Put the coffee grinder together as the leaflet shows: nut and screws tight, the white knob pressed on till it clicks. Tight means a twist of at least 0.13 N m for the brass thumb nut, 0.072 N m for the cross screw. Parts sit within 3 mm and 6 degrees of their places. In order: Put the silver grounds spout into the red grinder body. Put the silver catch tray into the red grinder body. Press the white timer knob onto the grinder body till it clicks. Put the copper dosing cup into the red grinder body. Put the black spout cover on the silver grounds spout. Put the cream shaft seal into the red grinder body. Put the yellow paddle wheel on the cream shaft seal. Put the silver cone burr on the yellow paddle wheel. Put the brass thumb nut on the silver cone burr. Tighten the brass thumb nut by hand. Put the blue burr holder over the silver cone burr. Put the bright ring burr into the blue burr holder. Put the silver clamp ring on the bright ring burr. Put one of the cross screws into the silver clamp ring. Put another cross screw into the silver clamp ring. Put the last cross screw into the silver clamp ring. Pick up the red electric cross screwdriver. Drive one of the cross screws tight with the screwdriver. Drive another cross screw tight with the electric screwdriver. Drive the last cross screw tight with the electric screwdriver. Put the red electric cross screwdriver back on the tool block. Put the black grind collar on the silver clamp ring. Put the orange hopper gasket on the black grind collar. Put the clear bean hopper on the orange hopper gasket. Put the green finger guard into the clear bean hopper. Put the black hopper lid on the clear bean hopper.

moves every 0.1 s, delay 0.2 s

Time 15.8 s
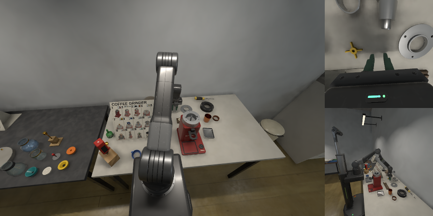C547 R529695431499600500600501509020e507561381

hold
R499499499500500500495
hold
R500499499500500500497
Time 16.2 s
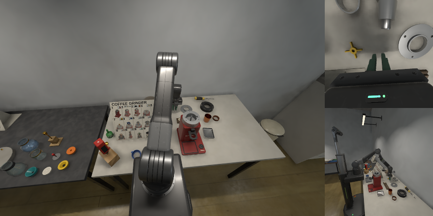C547 R529695431499600500600501509008e507561381

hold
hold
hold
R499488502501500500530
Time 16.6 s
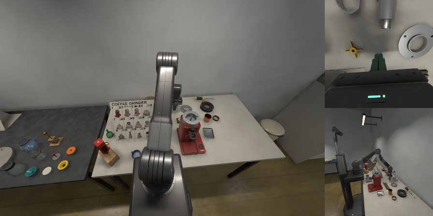C547 R529695431499600500600501509000e507561381

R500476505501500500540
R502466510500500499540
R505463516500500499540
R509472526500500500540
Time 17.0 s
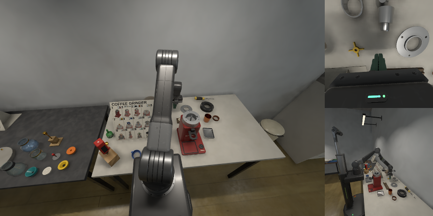C547 R530686434500600501600500509000e507556378

R513485534500500500540
R514495534499500500528
R512497529
R508498521
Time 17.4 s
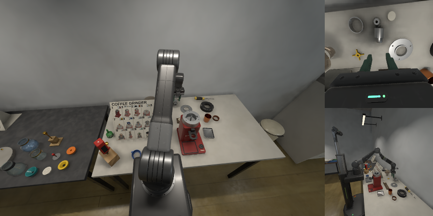C547 R535678447500600500600500509053e509560380

R505498514501500500500
R503499507
hold
hold
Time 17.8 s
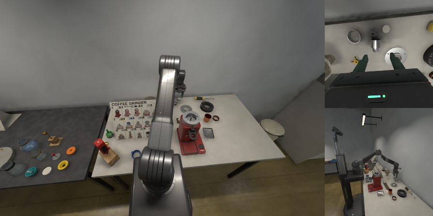C547 R538678454499600500600501509065e510566382

R499499499
R499500500500501500494
R496505502500502500500
R493512504500504500500
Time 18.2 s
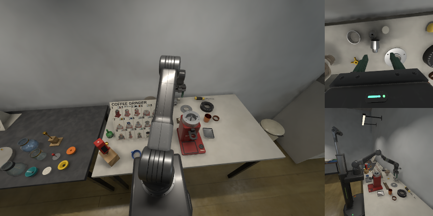C547 R538678454499600500600501508065e511566383

R491519507500506500495
R491523508501507500500
R493526506501506500500
R496527504
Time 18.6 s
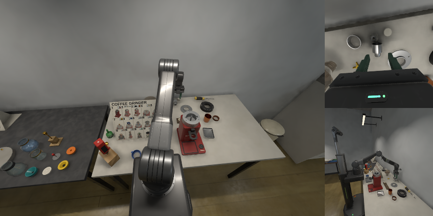C547 R534686457499600500600501500054e509573386

R499524502
R500520499500500500500
R500514498
R500510499
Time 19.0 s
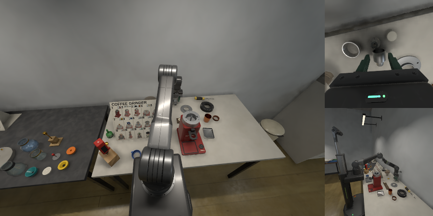C547 R534697458499600500600501497054e509582389

R500505499
R500501499
hold
hold
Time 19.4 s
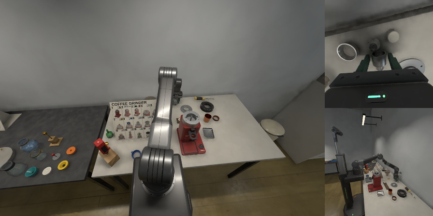C547 R534700458499600500600501497054e509584390

R500499499500500500494
hold
hold
R499499499
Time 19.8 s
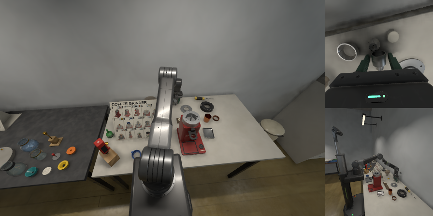C547 R534700459499600500600501497048e509584390

hold
hold
hold
R500499499500500500494
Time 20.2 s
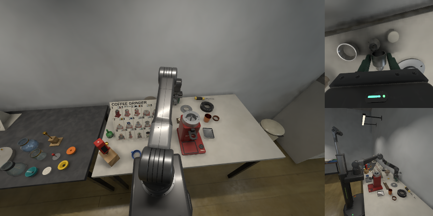C547 R534700459499600500600501497048e509584390

hold
hold
R499499499500500500495
hold
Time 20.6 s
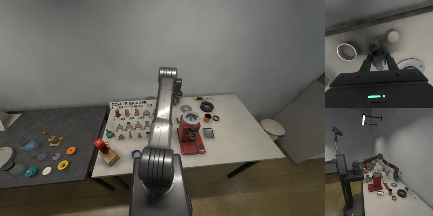C547 R534700459499600500600501497042e509584390

hold
hold
R500499499500500500495
hold
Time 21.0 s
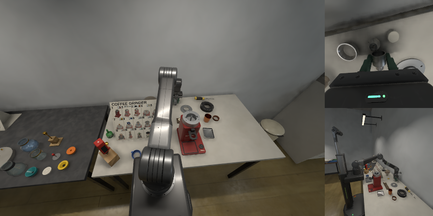C547 R534700458499600500600501497040e509584390

hold
R500486498
R500472497
R502459495
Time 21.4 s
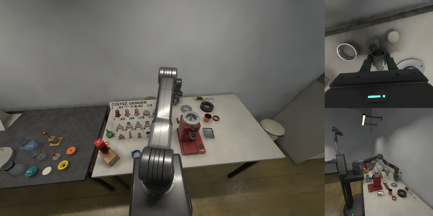C547 R534698458499600500600501497040e509582389

R504454493
R505452490
R505454486500500500500
R507457479502498500500
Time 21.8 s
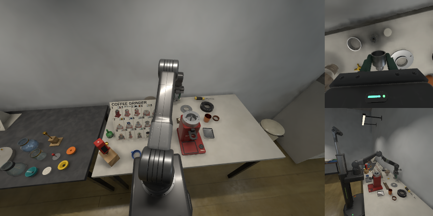C547 R536679456499600500600501497040e509568383

R509461473504495500500
R512466468504494500500
R513470465504495501500
R513472464504495501500
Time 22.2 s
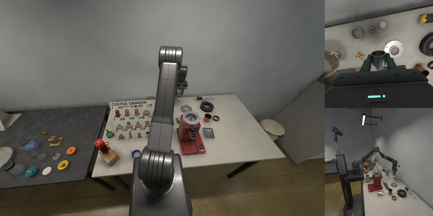C547 R540662445499600505600501503040e511549372

R512472464504494500500
R513471464504494500500
R514471464504495501500
R513471463504495501500
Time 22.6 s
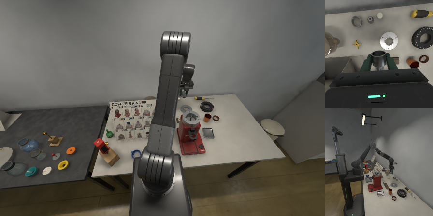C547 R545651431498599511599501511040e513537361

R513471463504494500500
R513472462504494500500
R512473462504495501500
R512473462505495501500
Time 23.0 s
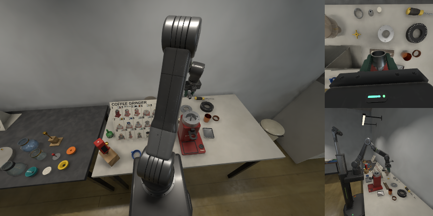C547 R552637413495598519598501520040e515522341

R511474462505494501500
R508480462508494502500
R505487463511494504500
R503494463512494506500
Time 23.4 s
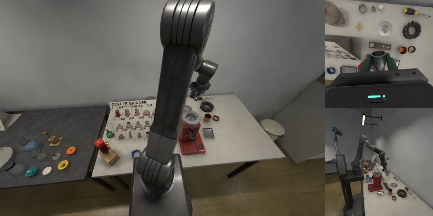C547 R557627397491596528596501529040e515514324

R501500464513493507500
R500502464514493508500
R499502465514494507500
R499502465514494507500
